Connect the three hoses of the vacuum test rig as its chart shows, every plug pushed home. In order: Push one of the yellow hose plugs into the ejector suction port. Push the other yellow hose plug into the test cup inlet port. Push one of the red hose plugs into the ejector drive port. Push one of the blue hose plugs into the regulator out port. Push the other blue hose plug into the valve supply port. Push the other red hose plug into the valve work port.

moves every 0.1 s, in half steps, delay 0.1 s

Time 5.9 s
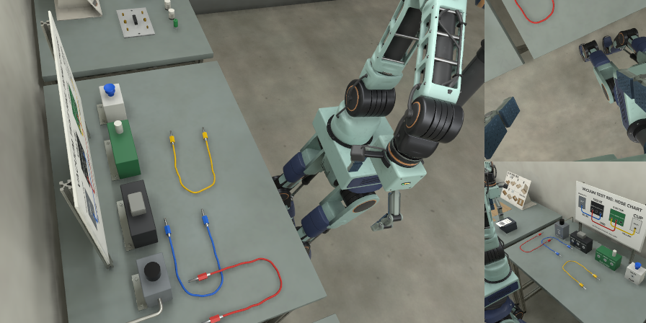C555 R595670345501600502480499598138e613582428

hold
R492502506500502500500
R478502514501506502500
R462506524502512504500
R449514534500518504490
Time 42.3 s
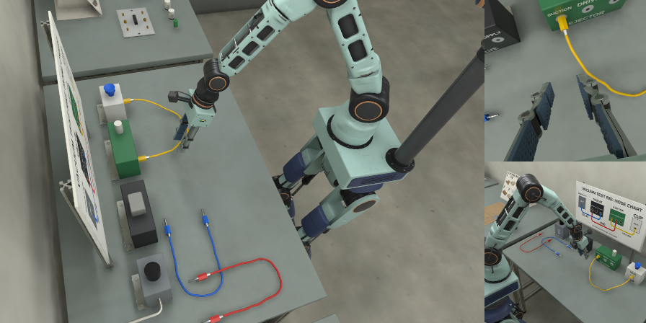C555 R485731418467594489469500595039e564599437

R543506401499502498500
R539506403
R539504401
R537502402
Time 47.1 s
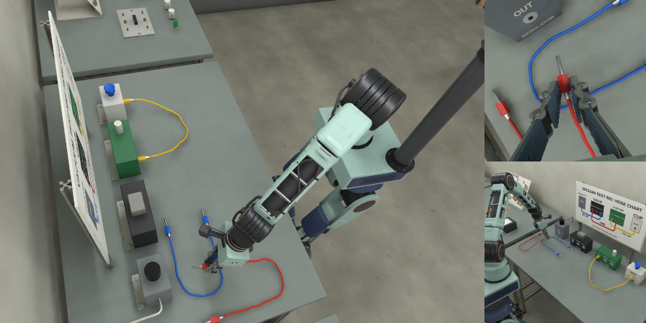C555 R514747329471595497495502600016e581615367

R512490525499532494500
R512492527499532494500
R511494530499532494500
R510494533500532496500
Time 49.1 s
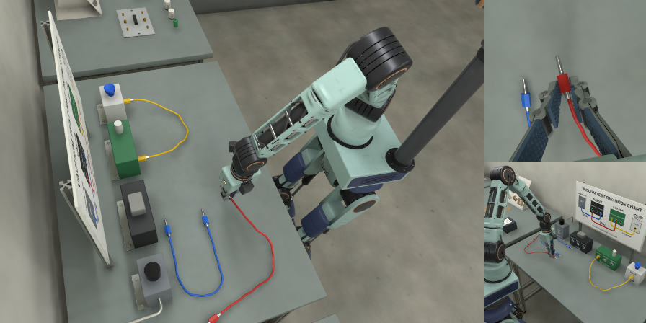C555 R525744385491599514585501552016e580603382

R472502583503476501500
R470500579503474501500
R467502578502474504500
R466502575502472504500
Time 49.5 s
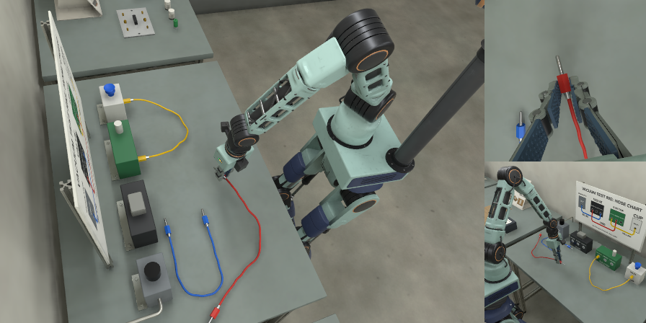C555 R518744405488598514576500566016e571601395

R466502570503472501500
R466502561503472501500
R469502552502472504500
R468500545502470504500
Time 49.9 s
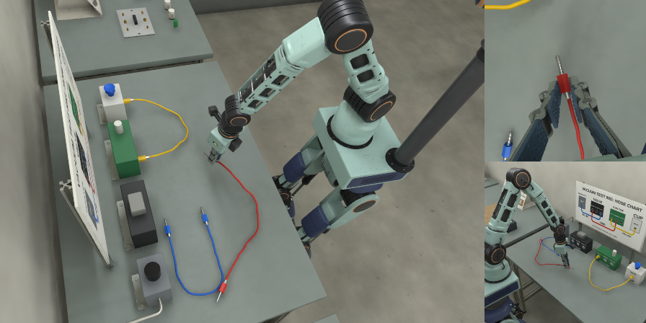C555 R512745419484598512562500579016e566600404

R466500542502468504500
R461502540501468506500
R458502539501468506500
R457500535501468506500
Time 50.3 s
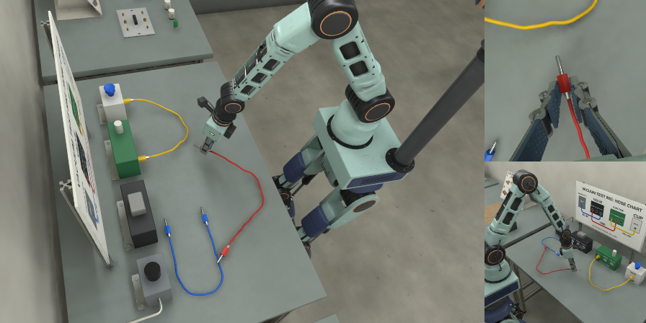C555 R504745428478597509541501591016e562601416

R455502531500468504500
R452502526500468504500
R448502521501468506500
R446502516501468506500
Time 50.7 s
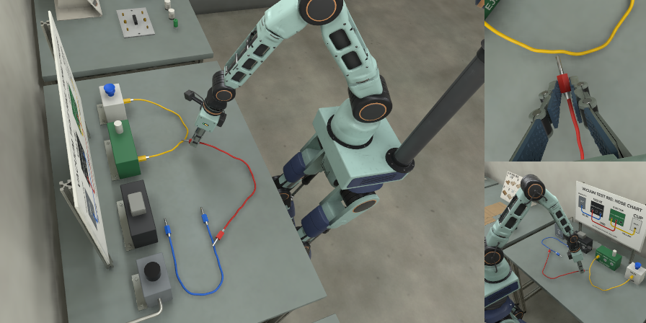C555 R494746436474596503517501598016e558603430

R445504510501468506500
R447504500500468504500
R444504493501470506500
R437504487501472506500
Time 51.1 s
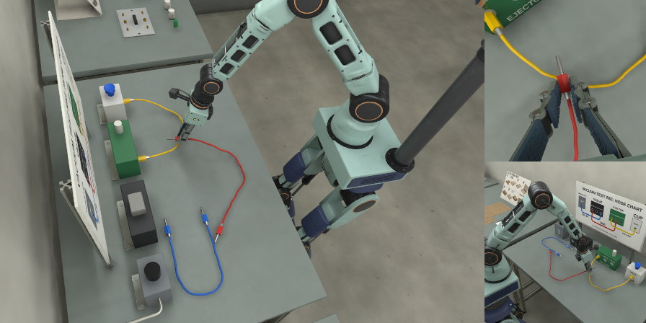C555 R482747438470595497493501600016e554608442

R428506482498476505500
R428506482498478505500
R434506486498480505500
R450504487498486505500
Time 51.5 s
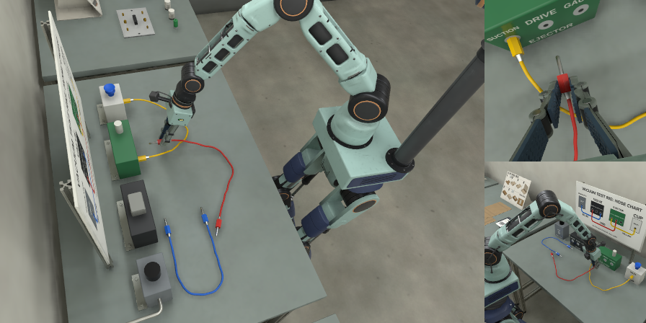C555 R466748435468594490473501596016e548617448

R465502492500490504500
R484502494
hold
hold
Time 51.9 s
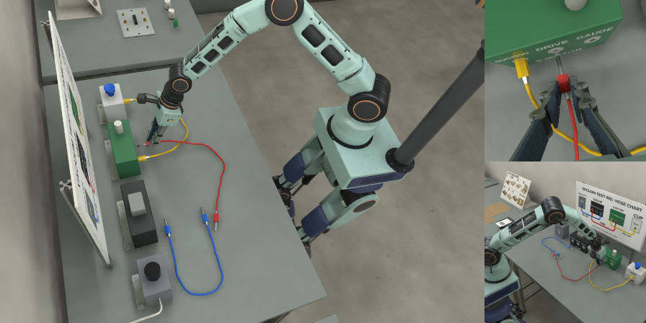C555 R458749433467594488465500594016e545622451

hold
hold
R500498500
R498496501
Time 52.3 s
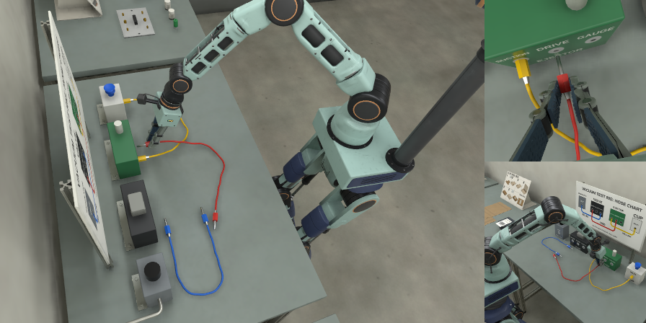C555 R458749432467593488466500594016e545622450

R496496500
R495498498
R495500498
R495500498
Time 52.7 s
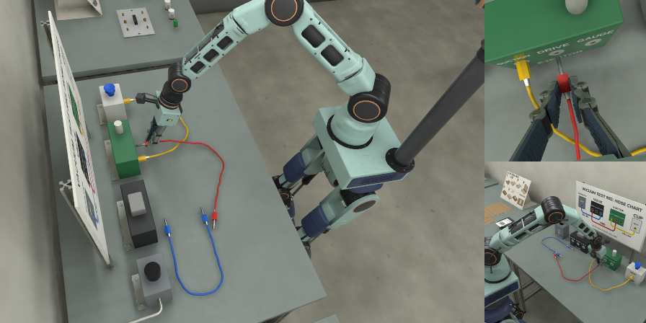C555 R458748432467593488466500594016e544622450

R493500499
R493500499
R493500499
R493500499
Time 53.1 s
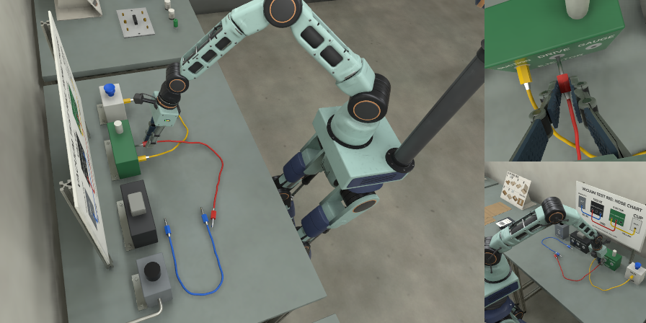C555 R456748432467593488466500594016e544623450

R492500497
R492502497
R492500497
R492500497
